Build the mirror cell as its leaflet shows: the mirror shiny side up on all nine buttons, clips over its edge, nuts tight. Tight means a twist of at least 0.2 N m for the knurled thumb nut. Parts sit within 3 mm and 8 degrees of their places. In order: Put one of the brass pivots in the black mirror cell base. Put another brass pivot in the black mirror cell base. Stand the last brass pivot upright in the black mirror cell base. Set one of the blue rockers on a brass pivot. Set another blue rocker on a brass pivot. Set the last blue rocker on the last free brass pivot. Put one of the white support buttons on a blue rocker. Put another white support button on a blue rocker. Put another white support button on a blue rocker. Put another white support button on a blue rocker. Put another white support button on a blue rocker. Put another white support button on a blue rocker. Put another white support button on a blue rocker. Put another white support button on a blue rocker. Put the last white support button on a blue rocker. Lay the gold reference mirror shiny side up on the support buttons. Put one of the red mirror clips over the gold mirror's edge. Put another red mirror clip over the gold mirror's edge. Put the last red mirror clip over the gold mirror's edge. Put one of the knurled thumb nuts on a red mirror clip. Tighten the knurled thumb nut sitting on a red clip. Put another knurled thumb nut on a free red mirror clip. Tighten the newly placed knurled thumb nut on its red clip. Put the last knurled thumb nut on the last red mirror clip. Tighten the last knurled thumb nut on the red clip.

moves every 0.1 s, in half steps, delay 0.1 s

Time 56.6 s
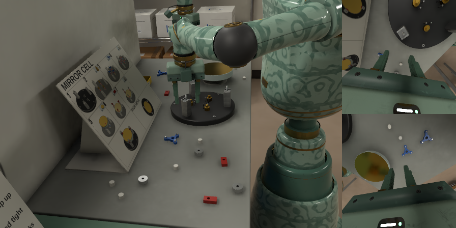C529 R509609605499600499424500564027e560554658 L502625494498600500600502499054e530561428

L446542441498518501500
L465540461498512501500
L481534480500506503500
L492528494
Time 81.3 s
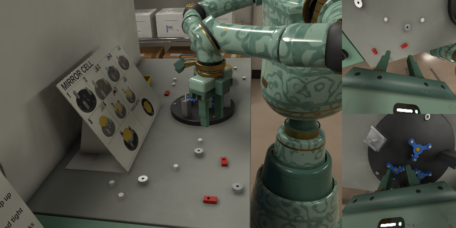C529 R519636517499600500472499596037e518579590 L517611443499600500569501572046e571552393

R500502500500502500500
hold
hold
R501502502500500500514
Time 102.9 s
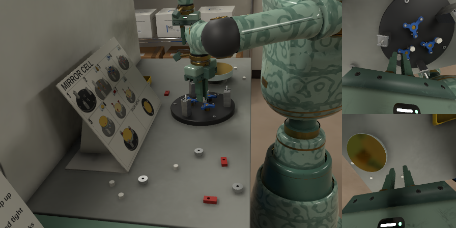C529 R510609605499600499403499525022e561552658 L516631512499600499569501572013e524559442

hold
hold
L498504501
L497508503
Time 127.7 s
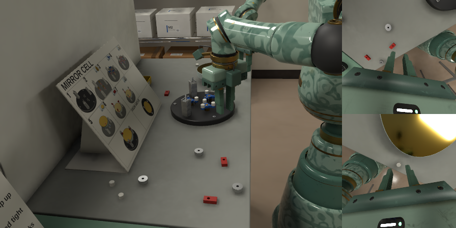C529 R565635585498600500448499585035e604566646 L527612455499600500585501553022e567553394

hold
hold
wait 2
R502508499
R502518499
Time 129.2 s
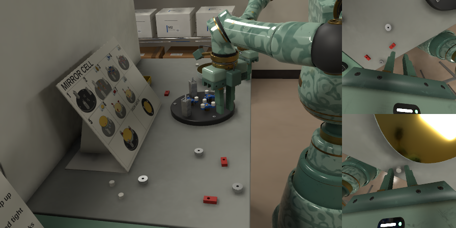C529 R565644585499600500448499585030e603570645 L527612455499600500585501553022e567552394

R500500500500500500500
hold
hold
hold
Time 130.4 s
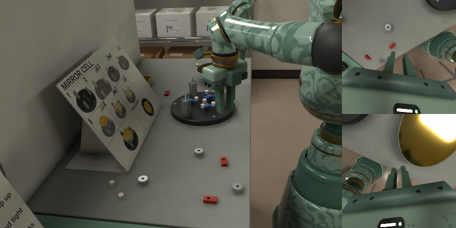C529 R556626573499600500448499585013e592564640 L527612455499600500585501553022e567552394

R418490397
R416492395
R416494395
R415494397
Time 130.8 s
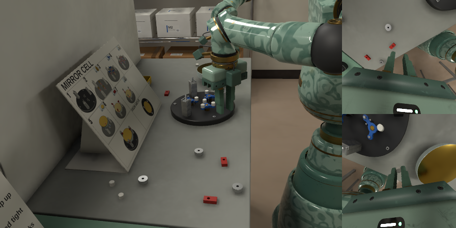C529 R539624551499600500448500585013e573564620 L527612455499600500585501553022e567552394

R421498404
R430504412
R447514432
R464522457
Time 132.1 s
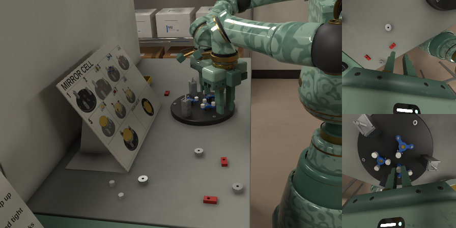C529 R519630528498600500448499585013e561568589 L527612455499600500585501553022e567552394

R502512499
R502512499
R503510500
R501506502
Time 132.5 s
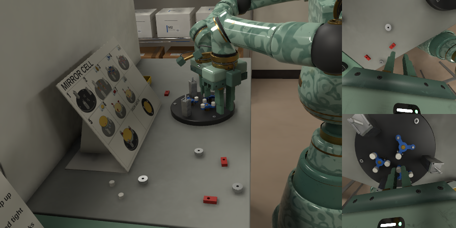C529 R520633528498600500448499585013e561569588 L527612455499600500585501553022e567552394

R501504502
R500502500
hold
hold
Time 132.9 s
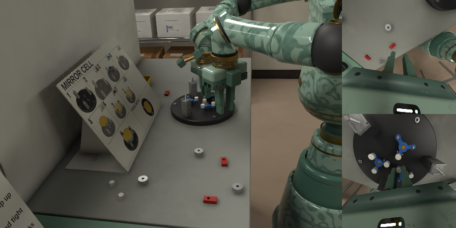C529 R520634528498600500448499585013e561570588 L527612455499600500585501553022e567552394

hold
R503500500500500500515
R501500502500500500509
hold
R500498500
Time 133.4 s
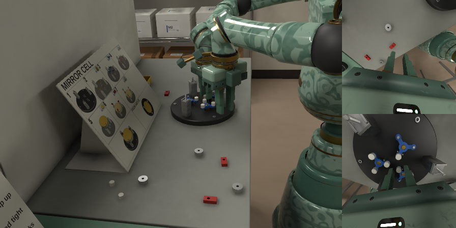C529 R520634528498600500448499585023e561570588 L527612455499600500585501553022e567552394

R502492499
R500478500
R500458510
R501438523500496500500
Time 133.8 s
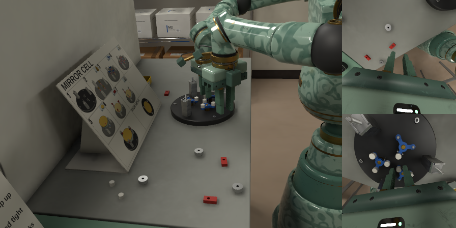C529 R520632528498600500448499585022e561569588 L527612455499600500585501553022e567553394

R500442554500492500504
R499470594500486500500
R501496624500482500500
R503508635500482500500
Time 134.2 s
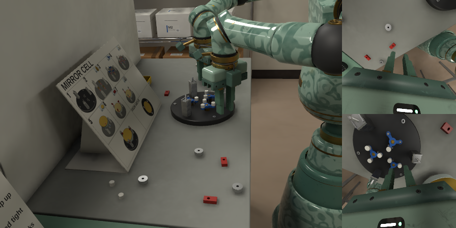C529 R520622539498600500443499582026e562562599 L527612455499600500585501553022e567552394

R504510637502482499500
R503508635502480499500
R500508635500480497500
R498508636500482500500
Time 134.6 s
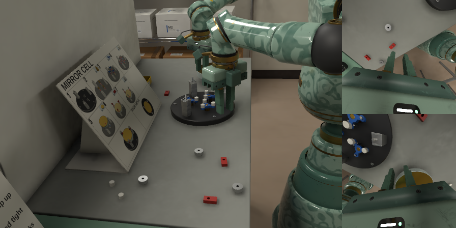C529 R520624567498600500432499574026e572560619 L527612455499600500585501553022e567553394

R498510636500482500505
R498512633500482500500
R498512636502482499500
R497510635502482499500
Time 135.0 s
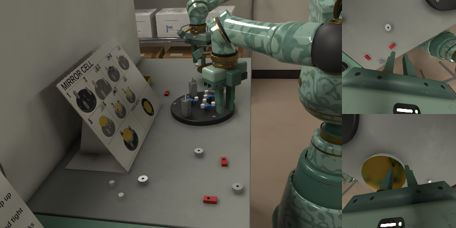C529 R520626595498600498423500564031e582559632 L527612455499600500585501553022e567553394

R496508630500482500500
R498508626501482502500
R501512605501484502500
R501520577503488500503
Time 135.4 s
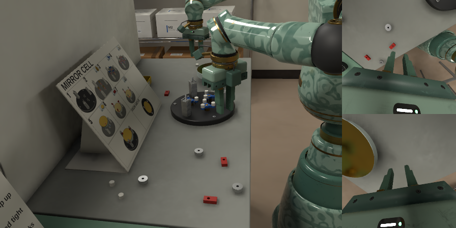C529 R519628622499600498415500553031e589559638 L527612455499600500585501553022e567553394

R501528546
R501530520501496502496
R501524504500498500500
hold
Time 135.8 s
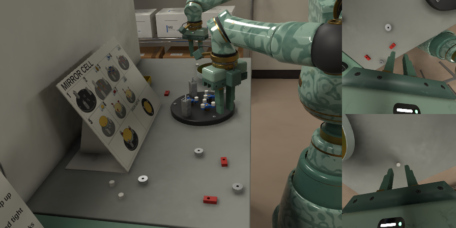C529 R520634634499600499412499548030e590562638 L527612455499600500585501553022e567552394

R500502500
hold
hold
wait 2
R502508499
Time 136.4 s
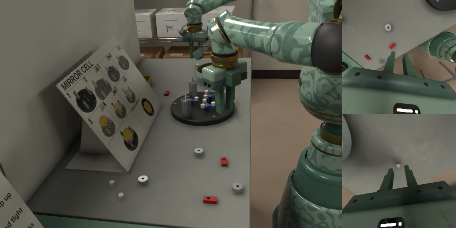C529 R520635634499600499412500548030e590563638 L527612455499600500585501553022e567552394

R504518499
R506528498
R504532499
R503528500
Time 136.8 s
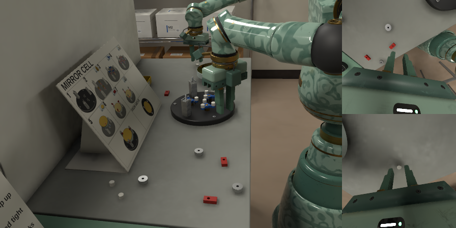C529 R520640634499600499412500548030e590565638 L527612455499600500585501553022e567552394

R503522500
R502512499
hold
hold
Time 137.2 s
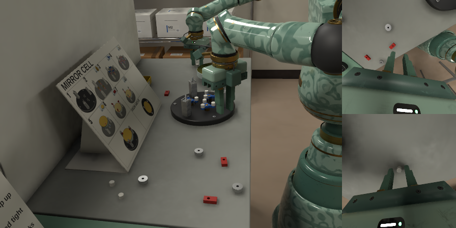C529 R521644634499600499412500548030e589567637 L527612455499600500585501553022e567552394

hold
R501500502500500500470
hold
hold
hold
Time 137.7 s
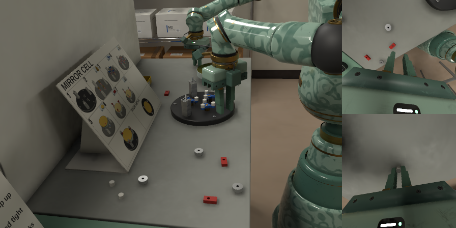C529 R521644634499600499412499548013e589567637 L527612455499600500585501553022e567552394

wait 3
R500486500
R500470497
R500444487
R501428470
R507428432
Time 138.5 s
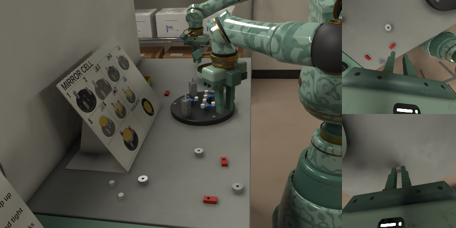C529 R521638633499600499412499548013e590564638 L527612455499600500585501553022e567553394

R510442396
R512464373500500500500
R512484366
R515494364
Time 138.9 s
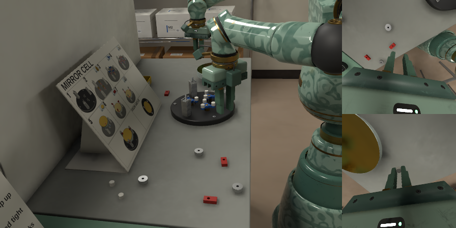C529 R522626614498600500412499548013e590558638 L527612455499600500585501553022e567552394

R516498365
R515498364
R512496361
R512494366
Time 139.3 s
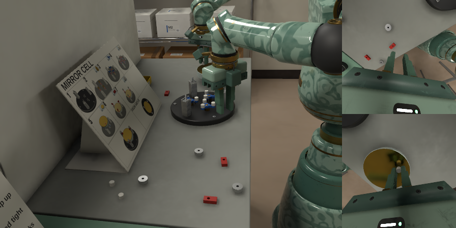C529 R525625586498600500412499548013e581558631 L527612455499600500585501553022e567552394

R514492369e451512434
R515492371
R514494369
R514500375
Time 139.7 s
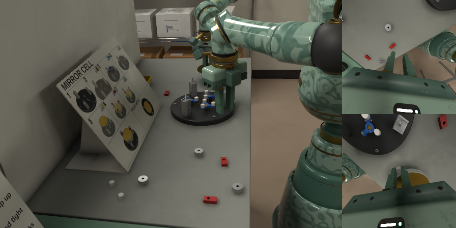C529 R527624558498600500412499548013e570560617 L527611455499600500585501553022e567552394

R511506385
R509514410
R504520439
R503524469
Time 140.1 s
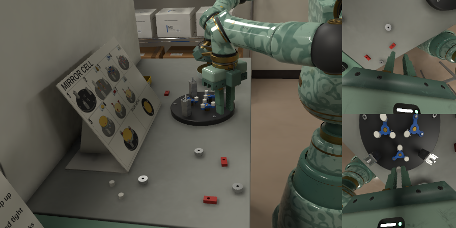C529 R530625534499600500412499548013e563562599 L527612455499600500585501553022e567552394

R501524489
R499516498
R500506500
hold
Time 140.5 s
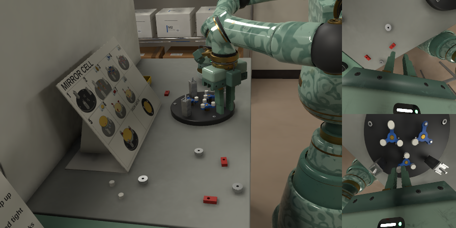C529 R530630530499600499412499548013e562565595 L527612455499600500585501553022e567552394

hold
R500504503
R498512504
R498514504
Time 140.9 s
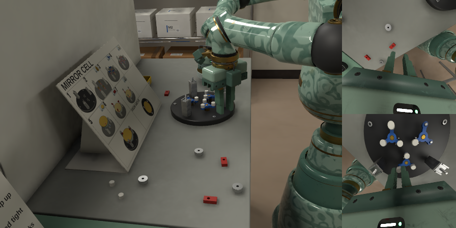C529 R530630530498600499412499548013e562565596 L527612455499600500585501553022e567552394

R500512503
R501510502
R502508499
hold
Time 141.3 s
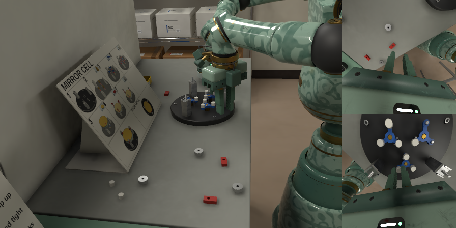C529 R529633530498600499412499548013e562567596 L527612455499600500585501553022e567552394

hold
hold
R500500500500500500515
R500500500500500500509
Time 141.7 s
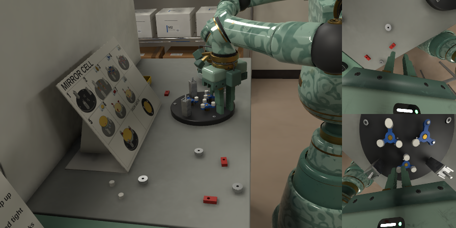C529 R529634530498600499412499548013e562567595 L527612455499600500585501553022e567552394

hold
hold
R501492502
R501480502
R507466515
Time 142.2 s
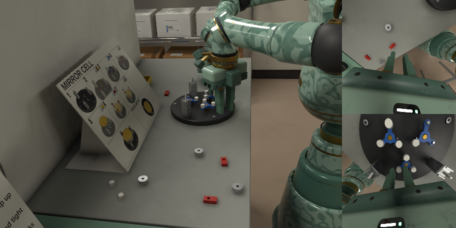C529 R529633530499600499412499548022e562567595 L527612455499600500585501553022e567552394

R516456541
R526454572
R536462600
R541470616e552482607
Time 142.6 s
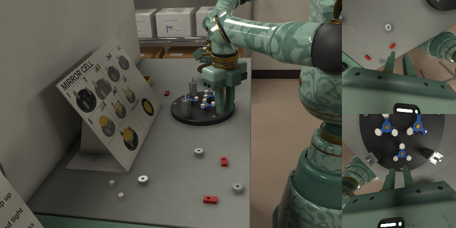C529 R532625538498600499412499548022e564562604 L527612455499600500585501553022e567552394

R545474621
R547474620
R548472621
R546470622
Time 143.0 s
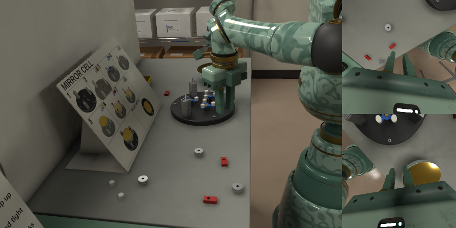C529 R541619562498600499412499548022e577557627 L527612455499600500585501553022e567552394

R549472626
R549474623
R548474624
R541474616
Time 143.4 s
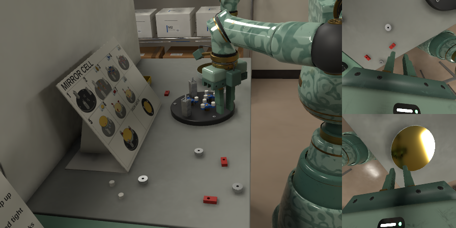C529 R551614588498600499412499548022e599553644 L527612455499600500585501553022e567552394

R537478604
R529484580
R519488554
R510494531
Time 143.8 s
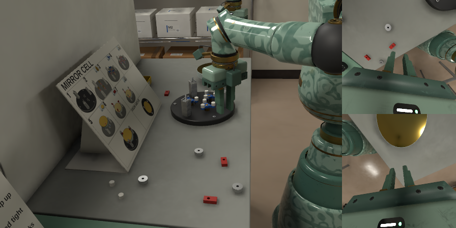C529 R558609609498600498412499548022e619552652 L527612455499600500585501553022e567552394

hold
hold
hold
B501502495
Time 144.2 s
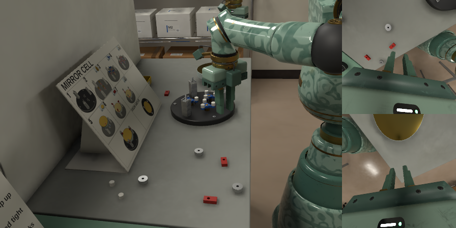C529 R559608613498600499412499548022e622552653 L527612455499600500585501553022e567552394

B505508482
B510515464
B514521449
B517524440
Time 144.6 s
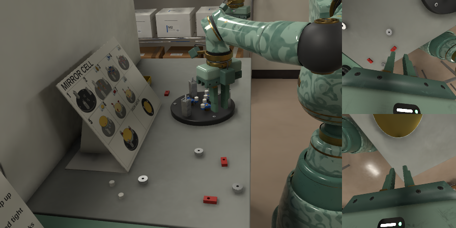C529 R563608614498600499415499552022e626552651 L522611459498600500587502548022e558552395

B518525438
B516523443
B512518456
B507510475
